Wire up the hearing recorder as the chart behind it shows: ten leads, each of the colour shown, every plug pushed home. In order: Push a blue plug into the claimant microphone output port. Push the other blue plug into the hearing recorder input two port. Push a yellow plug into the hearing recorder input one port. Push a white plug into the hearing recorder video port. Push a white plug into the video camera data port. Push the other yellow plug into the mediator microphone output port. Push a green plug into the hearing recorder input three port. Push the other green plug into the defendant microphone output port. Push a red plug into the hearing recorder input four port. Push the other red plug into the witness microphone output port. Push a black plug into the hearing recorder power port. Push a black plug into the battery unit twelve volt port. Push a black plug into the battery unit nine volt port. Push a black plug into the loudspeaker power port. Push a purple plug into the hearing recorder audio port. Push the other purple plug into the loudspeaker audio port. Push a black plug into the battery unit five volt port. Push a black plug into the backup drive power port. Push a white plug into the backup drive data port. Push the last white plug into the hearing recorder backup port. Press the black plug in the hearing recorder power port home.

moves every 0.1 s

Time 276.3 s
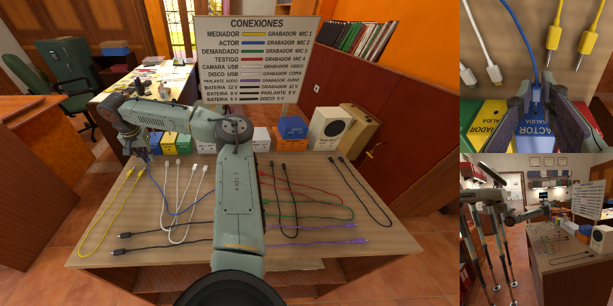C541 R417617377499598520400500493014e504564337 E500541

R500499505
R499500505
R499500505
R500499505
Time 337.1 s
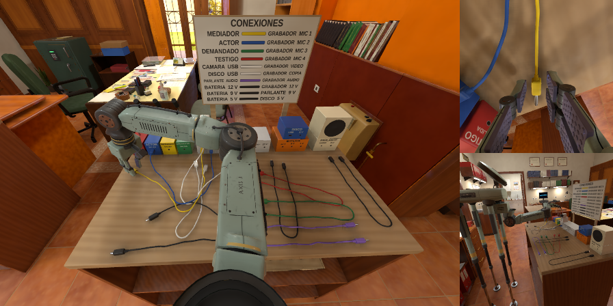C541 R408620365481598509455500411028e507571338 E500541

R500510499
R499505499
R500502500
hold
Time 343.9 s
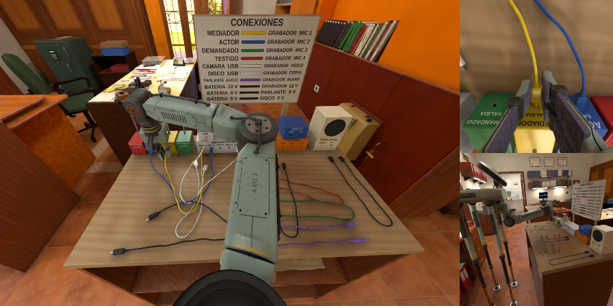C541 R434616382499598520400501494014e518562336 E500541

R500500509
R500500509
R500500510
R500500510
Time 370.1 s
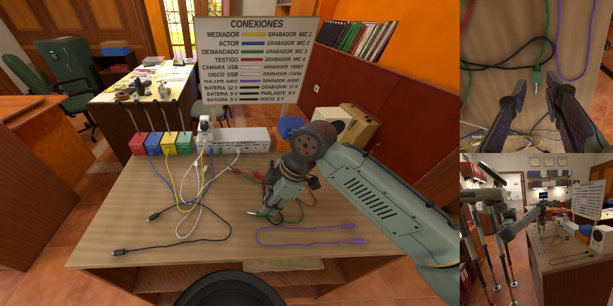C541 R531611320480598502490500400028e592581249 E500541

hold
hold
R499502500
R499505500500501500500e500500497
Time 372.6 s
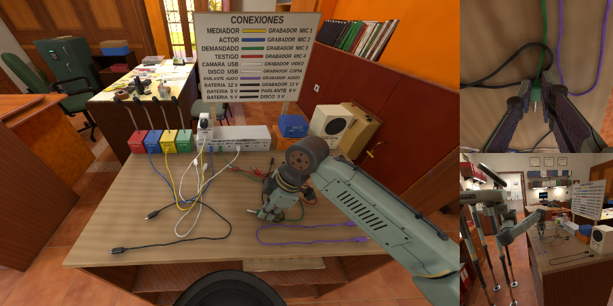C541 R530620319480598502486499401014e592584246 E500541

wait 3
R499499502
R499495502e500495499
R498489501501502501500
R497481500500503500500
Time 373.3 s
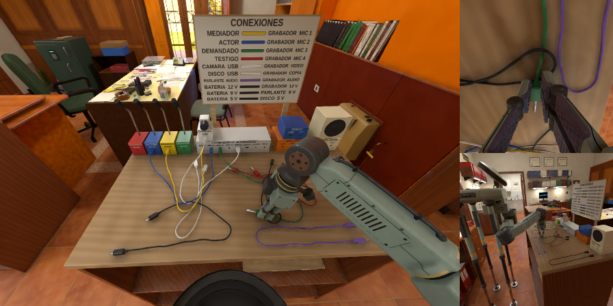C541 R530621319479598504485500401014e592585246 E500541

R496475500500504500500
R495468502500505500500e500477507
R495467502500505500500
R494467502500505500500
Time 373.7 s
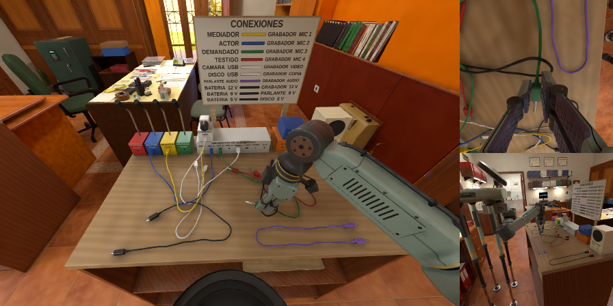C541 R528609320480598505478501402014e592577248 E500541

R494469501500505501500
R494468501499506501500e497476505
R492468501499507500500
R490470502500507500500
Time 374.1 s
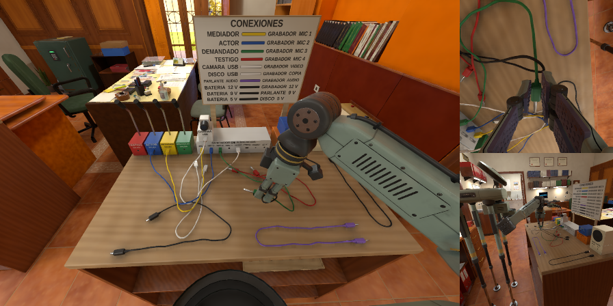C541 R525595320480598506470500405014e591567251 E500541

R487473504501507501500e494476507
R486474505500508501500
R484477505500509501500
R483479505500510501500
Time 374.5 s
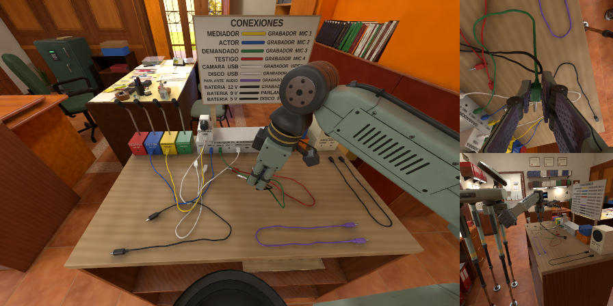C541 R519584322481598509459500409014e588556254 E500541

R483482505501511501500
R482483506501511501500e490476505
R481484507501510501500
R481485508501510501500e491484514
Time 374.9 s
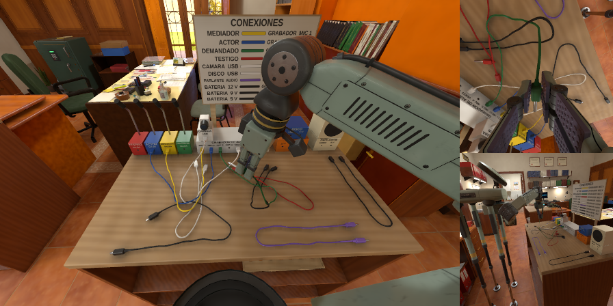C541 R512576325482597513445501416014e584546257 E500541

R481486507500511501500e494492521
R481486506500511501500e495496524
R483487506501509501500e495498523
R487490505501507501500
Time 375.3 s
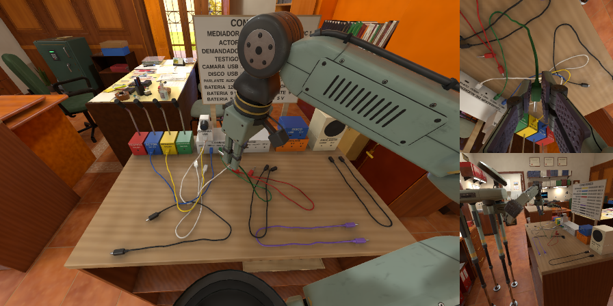C541 R504571327483597516433500425014e582544266 E500541

R491494504500505501500e496497511
R494496502500504500500e497501510
R497498501
hold
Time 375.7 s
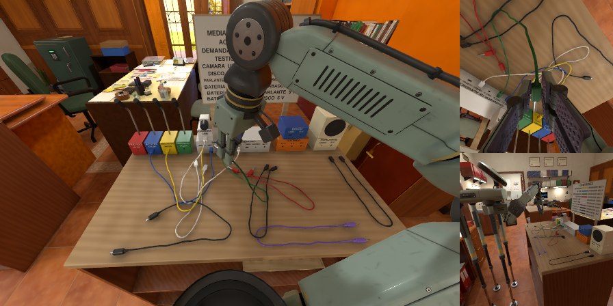C541 R501568328483597517429500429014e580543270 E500541

hold
hold
R498501501
R494501502500502500500
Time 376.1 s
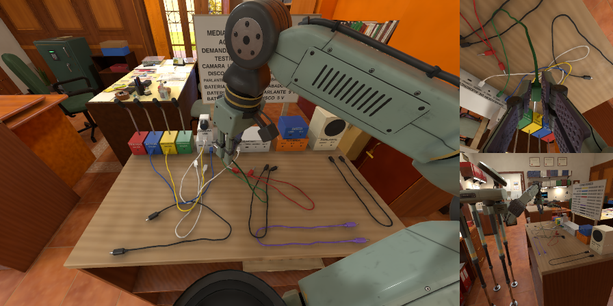C541 R500568328483597517429500430014e580542270 E500541

R489500504500504500500e496498513
R484500506500505500500e494501523
R479501508500507500500e491501529
R475502509500509500500e486497530
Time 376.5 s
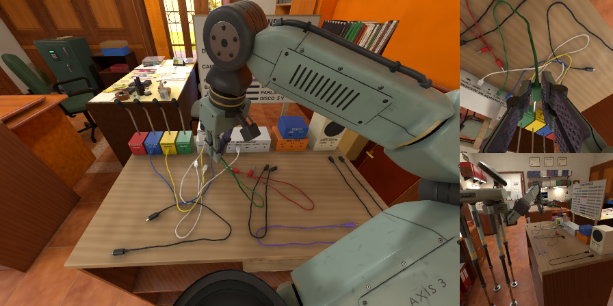C541 R493569331485597518423500436014e577542278 E500541

R471502509500509500500e483494530
R470502510500509500500e481498534
R471502510500509500500e480504538
R472502510500510500500e479500533
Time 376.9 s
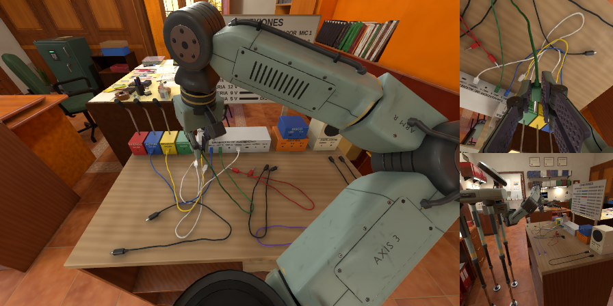C541 R481570335488597520415500447014e569541293 E500541

R473503510500510500500e478496527
R474504511500509500500e478499527
R474507513500509501500
R475510515500509501500e478502525
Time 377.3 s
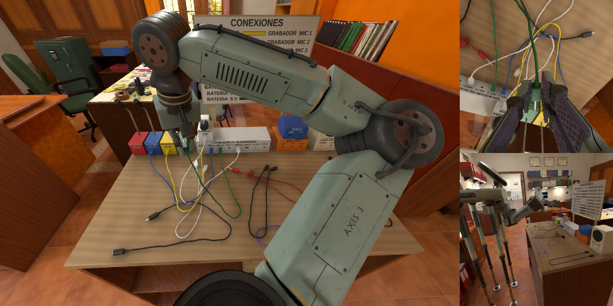C541 R470572340491597520409500459014e560540304 E500541

R477512515500509500500e478508526
R479515516500508500500
R482519520500508500500
R484520521500507501500
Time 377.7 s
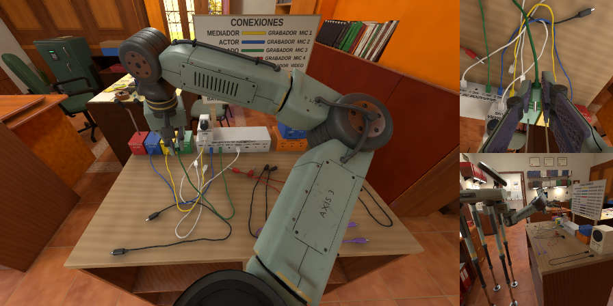C541 R462579348494598521404500471014e551542313 E500541

R485521521500507501500e485516520
R485521521500507501500e483520522
R484522521500507500500
R485521520500507500500
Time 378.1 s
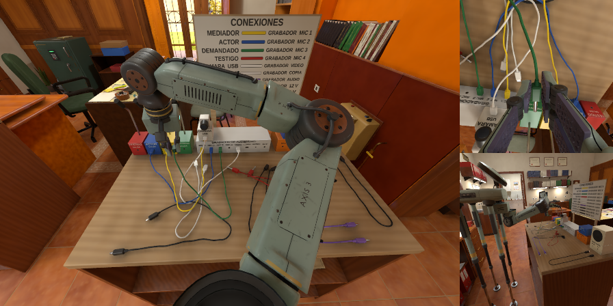C541 R455588356496598520402500481014e544548321 E500541

R485522520500506500500
R487523520500506501500
R490526520500506501500
R494527520500505500500
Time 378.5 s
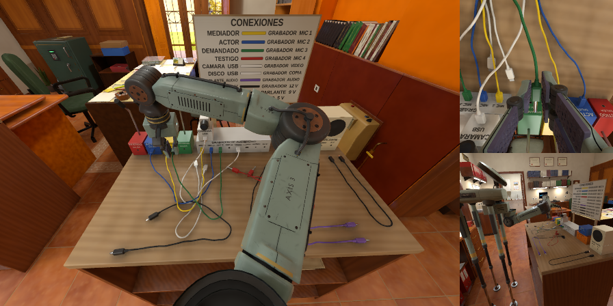C541 R450598365497598520401499489014e538552326 E500541

R498527517e496511506
R502526515501501500500
R504525514501501501500
R505523513
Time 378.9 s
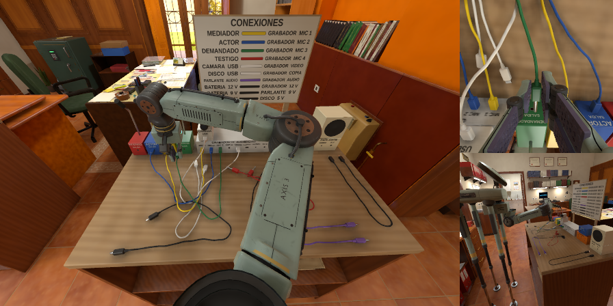C541 R451609371497598520400499491014e537557328 E500541

R504519513
R502514512
R500509511e497502502
R499507510
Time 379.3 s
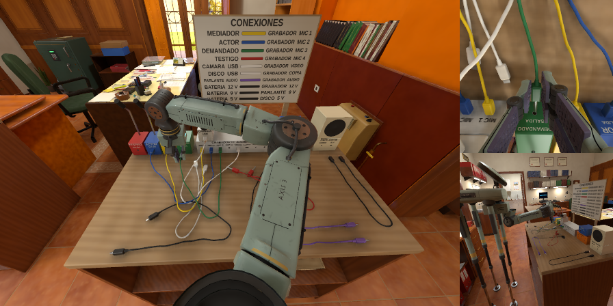C541 R451615376497598520400499492014e537561329 E500541

R499504508
R500503504
hold
hold
R500500500
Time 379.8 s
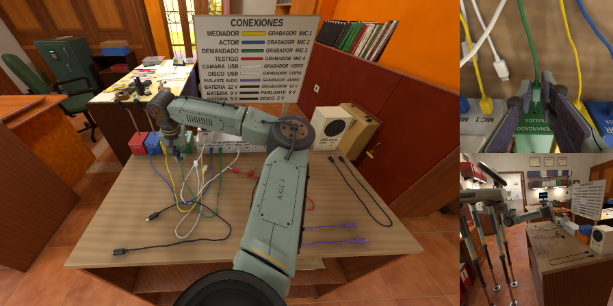C541 R451616378497598520400499491014e536562330 E500541

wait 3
R500501501
R500501502499500499500
R500501503498500499500
R500501503
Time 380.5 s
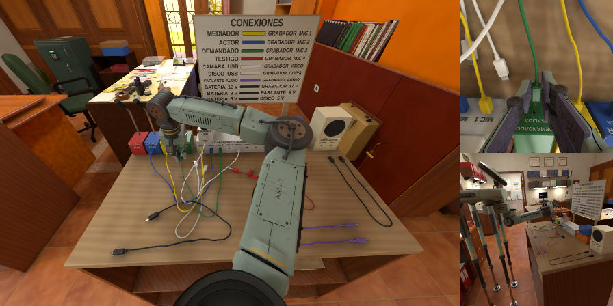C541 R451616379498598519400500491014e535562330 E500541

R500501504
R499500504
R499500504
hold
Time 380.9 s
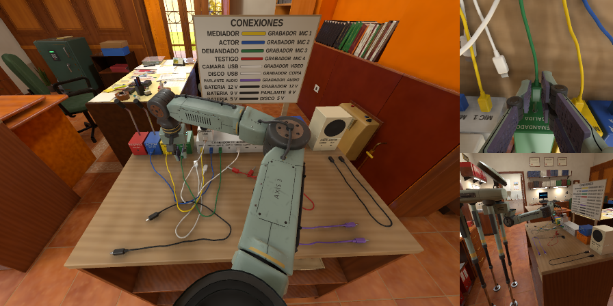C541 R451616380498598519400500492014e534562331 E500541

R500501502
hold
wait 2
R499500501
R499500503
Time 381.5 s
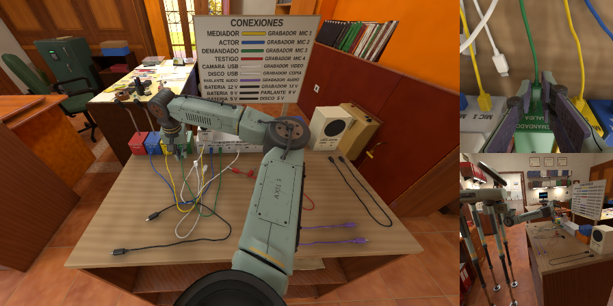C541 R451616381498598519400500492014e534562331 E500541

R499500504
R500500505
R499500506
R499500508
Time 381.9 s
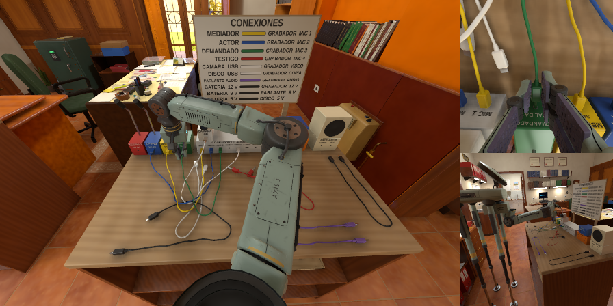C541 R451616383498598518400500492014e533563331 E500541

R499500509
R499500509
R499500509
R499500510
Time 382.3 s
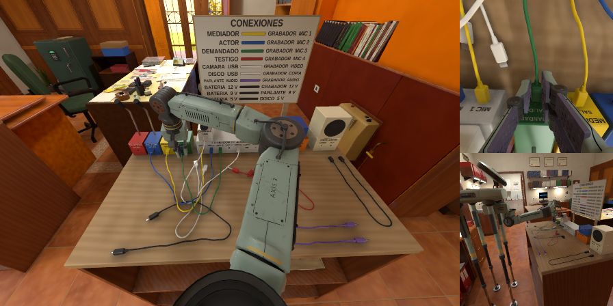C541 R451616385498598518400500492014e532563332 E500541

R499500509
R498500507
R498500507
R499500506
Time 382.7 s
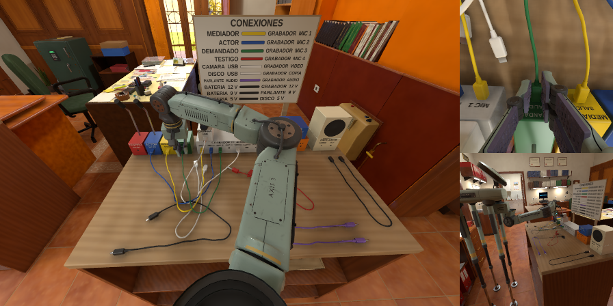C541 R451616387499598517400500492014e530564333 E500541

hold
R499500506
hold
R499500506502500501500
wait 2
R499500505
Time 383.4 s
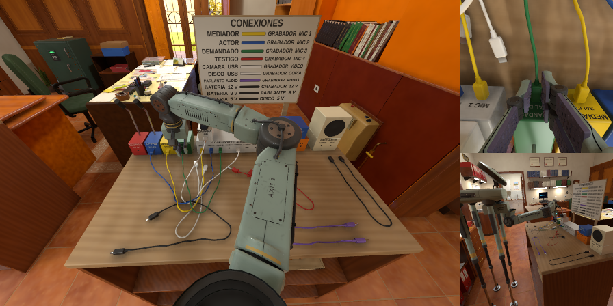C541 R451616387499599517400500492014e530564333 E500541

R499500504e501496499
R499500502
R499499500
R499499499
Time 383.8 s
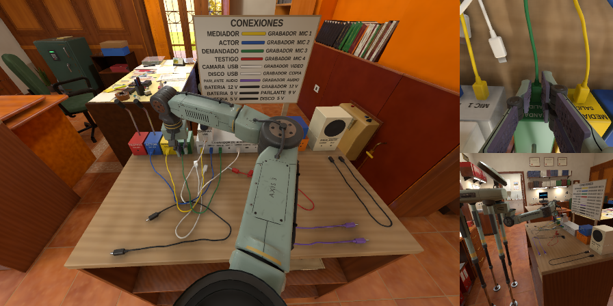C541 R451616387498598518400500492014e531563332 E500541

R499499499
hold
hold
R499499499500500500514
hold
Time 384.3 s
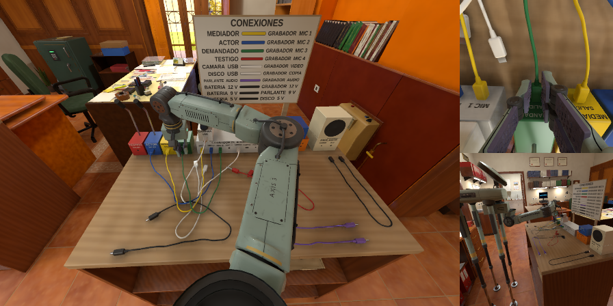C541 R451616386498598519400500492016e531563332 E500541

hold
hold
hold
hold
hold
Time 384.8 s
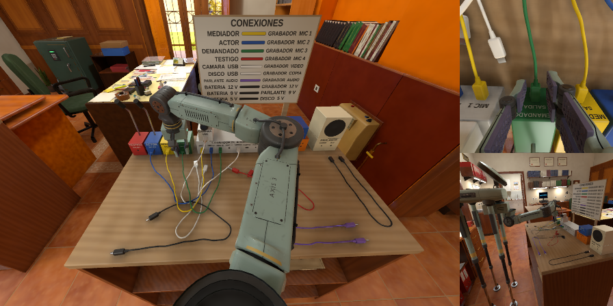C541 R451616386498598519400500492028e531563332 E500541

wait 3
R500498499
R500495497
R501490494
R501484492
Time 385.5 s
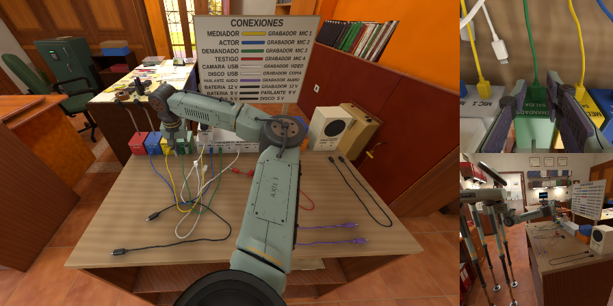C541 R451613385498598519400500492028e532562332 E500541

R502478489
R503473485500501500500e505484493
R508473481500503500500
R514477476500505500500
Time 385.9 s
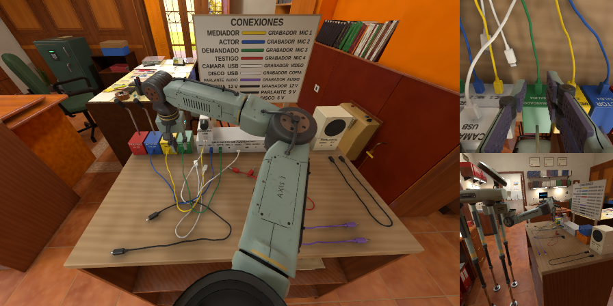C541 R453602378498598520400499495028e534556329 E500541

R519481474500506500500
R521484474500507499500
R523486474500508499500e522486483
R526489476500509500500
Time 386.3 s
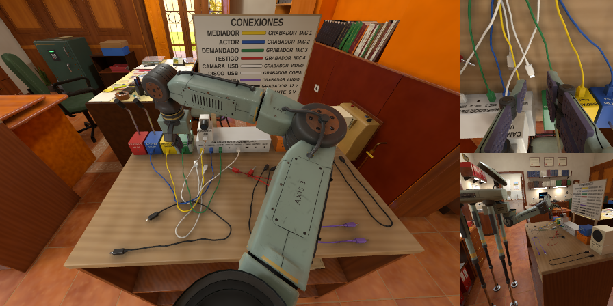C541 R462596367501598521400500505028e544551323 E500541

R530492481500509500500
R533496486500508499500
R535499490500508499500e525498480
R535501494499508500500
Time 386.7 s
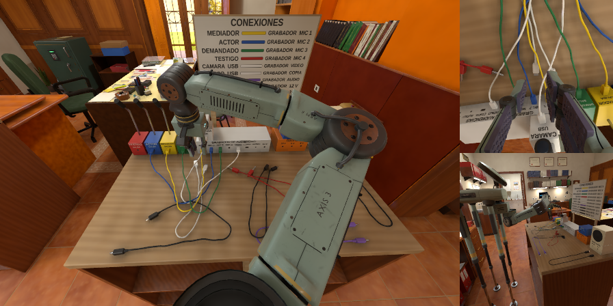C541 R476594361504598521401500517028e555549314 E500541

R536502496499509500500
R536502496499509500500
R536503495500508500500e523502478
R536504496500508500500
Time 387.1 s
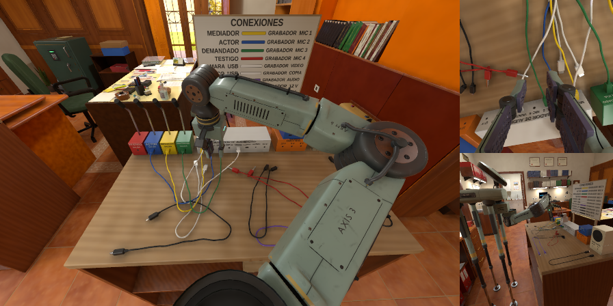C541 R491595360506598520404499529028e565551306 E500541

R536507496500509499500
R535509497499509499500
R533511499499508500500e517506480
R532513501500508500500
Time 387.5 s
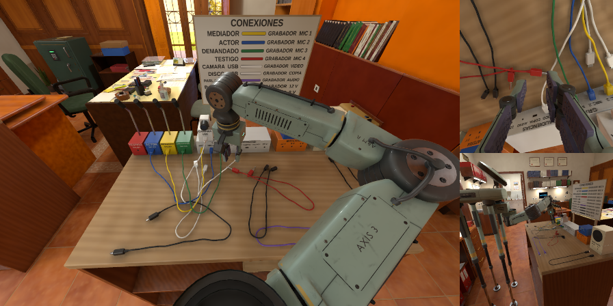C541 R505599359508598519409500541028e573554297 E500541

R531515503500508500500
R528517504500508500500
R524517504500507499500
R520514503500505499500
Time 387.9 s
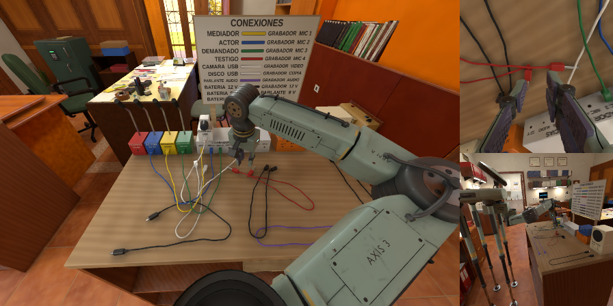C541 R517606360510598518413500550028e578558292 E500541

R516510502500504500500
R511507502500503500500
R506504502
Re500497499
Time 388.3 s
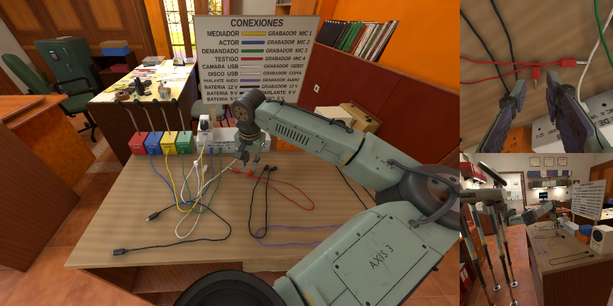C541 R521609361511598518415500553028e580560290 E500541

hold
hold
hold
R500502501
R501503501500501500500
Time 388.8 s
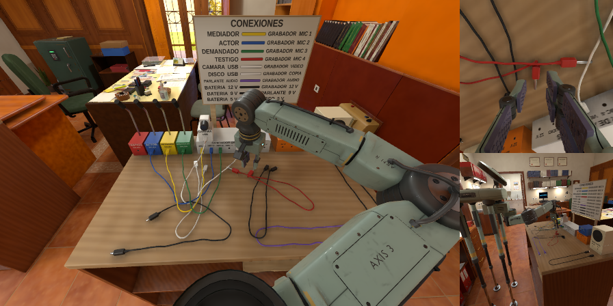C541 R521609361511598518415500553028e580560289 E500541

R502505503
R502507504500501500500
R503510505500501500500
R505511506
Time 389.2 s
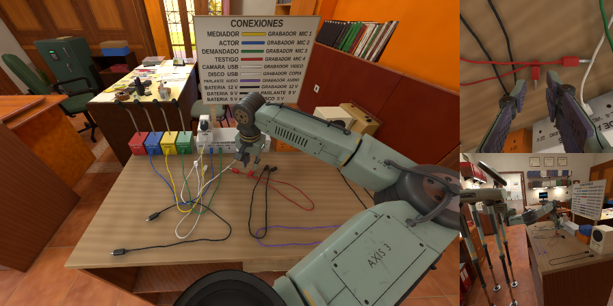C541 R522612363511598517416500554028e580561290 E500541

R505512507500502500500
R504512506
R503514504
R503514502501501500500
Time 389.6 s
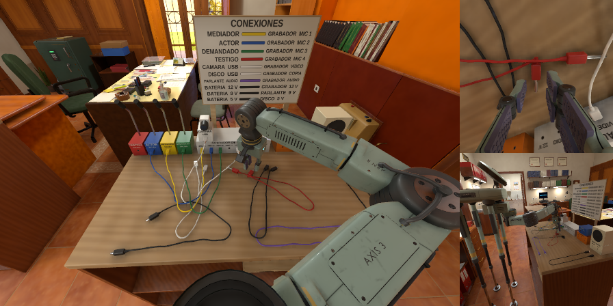C541 R523617365512598517417500556028e580564291 E500541

R501515499e502505498
R499513497
R495508493
R493504491
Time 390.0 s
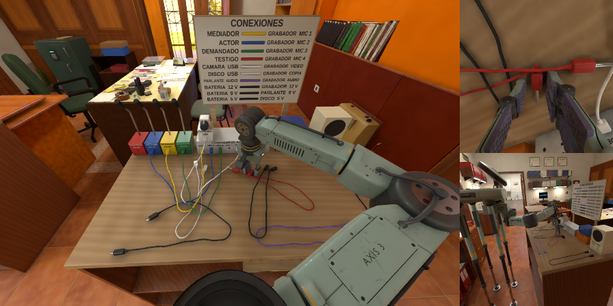C541 R523623364512598517417500556028e580566290 E500541

R493501491
R495501492
R496501494
R498501496
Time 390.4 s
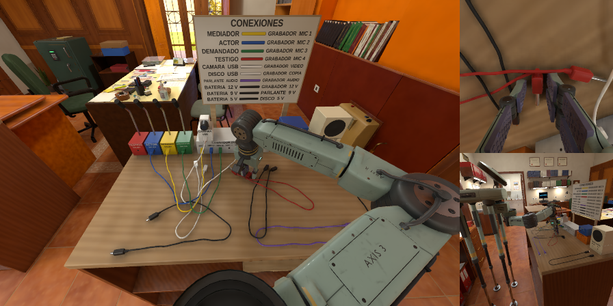C541 R521623361512598518417500556028e581566290 E500541

hold
hold
hold
R499501500499499500480
R499501501
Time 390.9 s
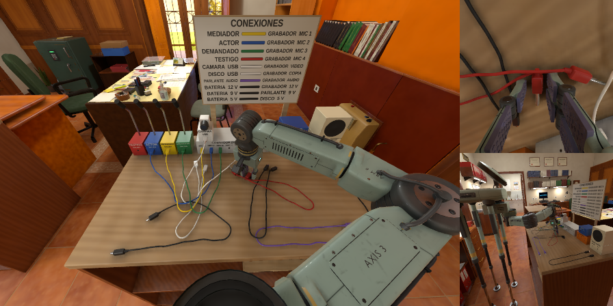C541 R520623360512598517417500556028e581566290 E500541

R499501501
hold
R500500500500499500500
hold
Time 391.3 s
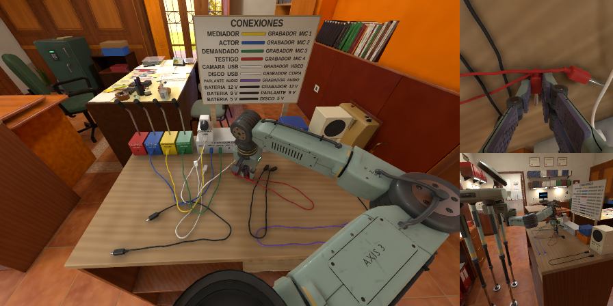C541 R520623361511598517417500555015e581567290 E500541

hold
hold
R500500500500500500504
hold
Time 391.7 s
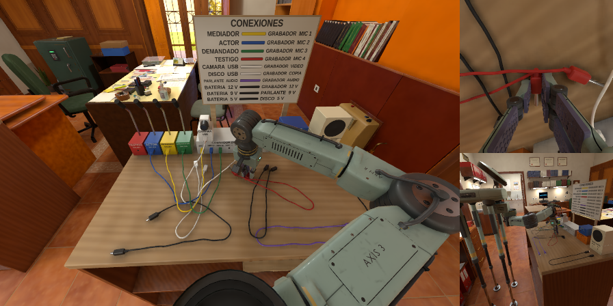C541 R520623361511598517416500555014e581567290 E500541

hold
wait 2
R501499503
R503498506
R506495512
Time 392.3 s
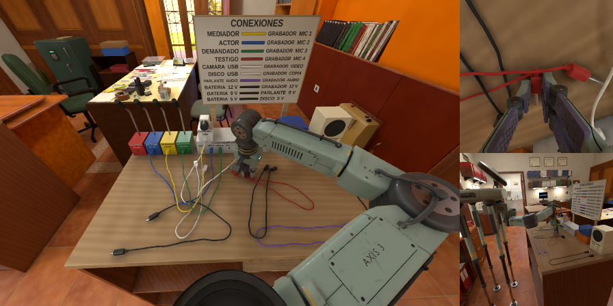C541 R520623362511598517416500555014e581567291 E500541

R509492516e497495503
R509489518500497500500
R506485518501494500500
R500483515501490500500
